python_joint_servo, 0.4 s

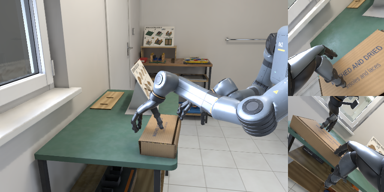R joints -6 36 -46 129 -24 -65 58, 457 -118 66, 29 -2 -96, 96 6 29, 90, tips 17 -13 122, 28 91 127, 6 96 127, -18 107 121. L joints 48 23 -50 84 32 -77 47, 642 21 80, -17 0 -99, -97 15 17, 87, tips 17 5 124, 28 -97 126, 6 -101 125, -17 -98 121. Torso joints 629. Base. Camera 547 909 489, 13 -95 -29, -99 -13 -1
right.servo_j([-0.099, 0.636, -0.797, 2.247, -0.422, -1.142, 1.007])
right.gripper.move(0.090)
right.move_thumb(0.017, -0.013, 0.122)
right.move_index(0.028, 0.091, 0.127)
right.move_middle(0.006, 0.096, 0.127)
right.move_ring(-0.018, 0.107, 0.121)
left.servo_j([0.831, 0.405, -0.865, 1.458, 0.557, -1.336, 0.827])
left.gripper.move(0.087)
left.move_thumb(0.017, 0.005, 0.124)
left.move_index(0.028, -0.097, 0.126)
left.move_middle(0.006, -0.101, 0.125)
left.move_ring(-0.017, -0.098, 0.121)
torso.move(0.629)
base.move(0.000, 0.000, 0.000)

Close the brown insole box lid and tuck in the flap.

right.servo_j([-0.100, 0.647, -0.784, 2.236, -0.418, -1.120, 1.011])
right.gripper.move(0.096)
right.move_index(0.029, 0.105, 0.123)
right.move_middle(0.006, 0.106, 0.125)
right.move_ring(-0.018, 0.107, 0.120)
left.servo_j([0.814, 0.417, -0.866, 1.482, 0.542, -1.329, 0.833])
left.gripper.move(0.074)
left.move_thumb(0.017, -0.011, 0.126)
left.move_index(0.028, -0.091, 0.127)
left.move_middle(0.006, -0.094, 0.125)
left.move_ring(-0.017, -0.097, 0.121)
